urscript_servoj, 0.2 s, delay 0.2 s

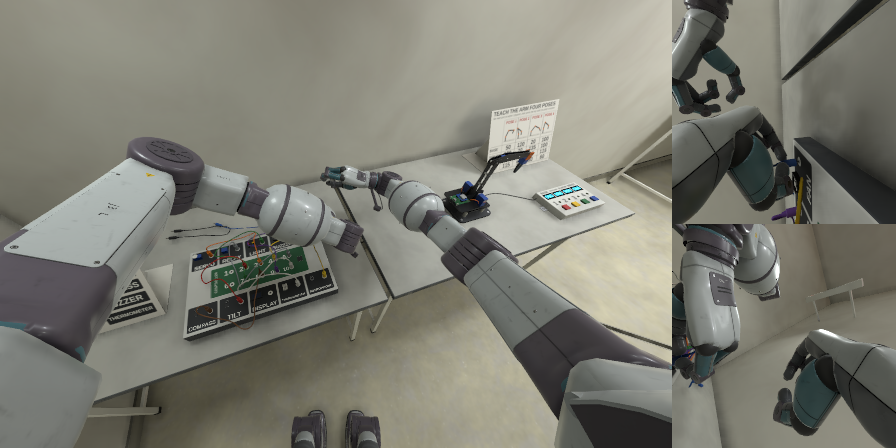R joints 61 17 -53 44 -23 74 45, 803 45 181, 29 90 -33, -34 42 84, 6, tips 24 39 133, 26 77 135, 9 54 93. L joints 90 18 -123 97 21 -99 71, 673 108 71, 19 79 -58, -98 20 -5, 0, tips 24 -42 133, 27 -67 136, 9 -56 79. Torso joints 548. Base. Head 0 51. Camera 131 0 742, 63 0 -78, 0 -100 0
servoj([1.0665, 0.2892, -0.9273, 0.7608, -0.3983, 1.2910, 0.7818]) # right
rq_move(242) # right
set_thumb([0.024, 0.039, 0.133]) # right
set_index([0.026, 0.077, 0.135]) # right
set_middle([0.009, 0.054, 0.093]) # right
servoj([1.5646, 0.3095, -2.1421, 1.6888, 0.3700, -1.7340, 1.2336]) # left
rq_move(255) # left
set_thumb([0.024, -0.042, 0.133]) # left
set_index([0.027, -0.067, 0.136]) # left
set_middle([0.009, -0.056, 0.079]) # left
set_torso([0.548])
set_base([0.000, 0.000, 0.0000])
set_head([0.0002, 0.8879])

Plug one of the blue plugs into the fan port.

servoj([1.0697, 0.2876, -0.9272, 0.7576, -0.3986, 1.2921, 0.7823]) # right
rq_move(241) # right
set_middle([0.009, 0.054, 0.092]) # right
servoj([1.5501, 0.3079, -2.1442, 1.6722, 0.3591, -1.7217, 1.2388]) # left
set_thumb([0.026, -0.061, 0.124]) # left
set_index([0.031, -0.048, 0.124]) # left
set_base([0.000, 0.000, 0.0001])
set_head([-0.0014, 0.8850])
